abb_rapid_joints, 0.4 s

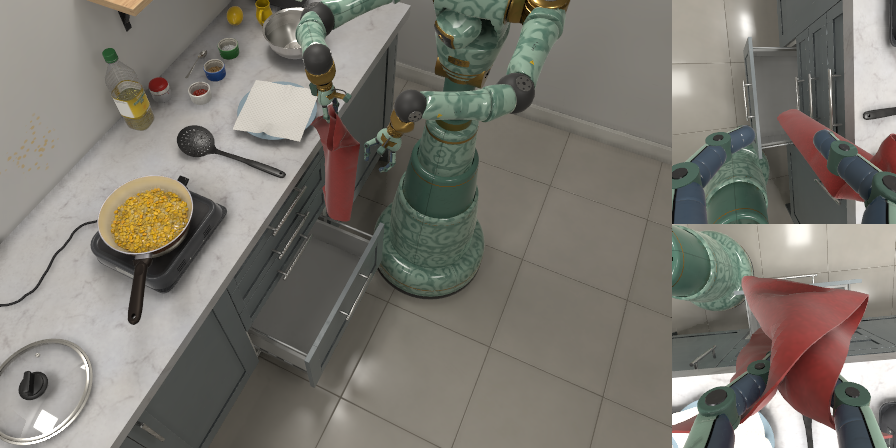R joints 71 45 -54 88 83 -103 40, 438 -195 1200, 1 19 -98, 100 -3 0, 0, tips 0 -4 98, 0 5 98. L joints 82 9 -70 63 71 -78 136, 524 -45 1206, 30 -31 -90, -13 -95 28, 30, tips 0 21 96, 0 -20 97. Torso joints 580. Camera 1258 266 2193, -47 -27 -84, -45 89 -3
T_ROB_R: MoveAbsJ [70.8,44.8,-53.7,88.1,82.7,-103.5,40.3], vmax, fine, tool0;
T_ROB_R: g_MoveTo 0.0;
T_ROB_R: Set_thumb [0.0,-4.1,98.3];
T_ROB_R: Set_index [0.0,5.3,98.3];
T_ROB_L: MoveAbsJ [82.4,8.7,-69.7,63.1,71.3,-77.5,136.3], vmax, fine, tool0;
T_ROB_L: g_MoveTo 29.8;
T_ROB_L: Set_thumb [0.0,20.7,96.3];
T_ROB_L: Set_index [0.0,-20.0,97.1];
Set_torso [579.9];

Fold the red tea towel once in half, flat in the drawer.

T_ROB_R: Set_thumb [0.0,19.6,82.4];
T_ROB_R: Set_index [0.0,-25.8,74.7];
T_ROB_L: g_MoveTo 30.1;
T_ROB_L: Set_thumb [0.0,20.2,96.3];
T_ROB_L: Set_index [0.0,-19.8,97.1];
